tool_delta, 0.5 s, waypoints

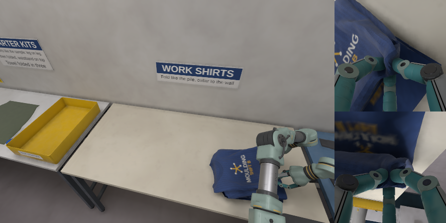R 530 879 427, -51 84 20, -55 -13 -83, 6, tips 0 -12 146, 7 4 146, -12 4 146. L 550 881 614, -44 85 30, 58 2 81, 5, tips 0 9 146, 11 -7 146, -8 -6 145. Base. Camera 1045, -3 66 75, 100 4 0

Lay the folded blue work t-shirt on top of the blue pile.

R529490511497497501504t500519489i477487482m523488484 L471509512503504501501t500485491i479513486m520512486 B500500500
